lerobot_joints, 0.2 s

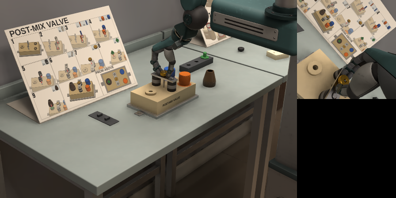R joints -3 63 129 -49 -7, 455 30 110, 1 -8 -100, 99 15 0, 23, tips 16 28 124, 21 65 125, 4 67 125. Torso joints 928. Base. Camera -622 1070 731, 67 -60 -43, -67 -75 1
{"j1.pos": -2.7, "j2.pos": 62.7, "j3.pos": 129.2, "j4.pos": -49.1, "j5.pos": -7.2, "grip.pos": 24, "thumb_x.pos": 16.1, "thumb_y.pos": 28.2, "thumb_z.pos": 123.8, "index_x.pos": 20.7, "index_y.pos": 65.1, "index_z.pos": 124.7, "middle_x.pos": 3.8, "middle_y.pos": 67.0, "middle_z.pos": 124.8, "t1.pos": 928.1, "forward.pos": 0.0, "left.pos": 0.0, "turn_left.pos": 0.0}

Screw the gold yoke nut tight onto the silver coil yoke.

{"j1.pos": -4.6, "j2.pos": 64.0, "j3.pos": 130.0, "j4.pos": -54.3, "j5.pos": -25.6, "grip.pos": 23, "thumb_x.pos": 15.2, "thumb_y.pos": 28.9, "thumb_z.pos": 123.8, "index_x.pos": 21.0, "index_y.pos": 64.3, "index_z.pos": 125.0, "middle_x.pos": 3.7, "middle_y.pos": 65.7, "middle_z.pos": 124.3, "t1.pos": 928.1, "forward.pos": 0.0, "left.pos": 0.0, "turn_left.pos": 0.0}
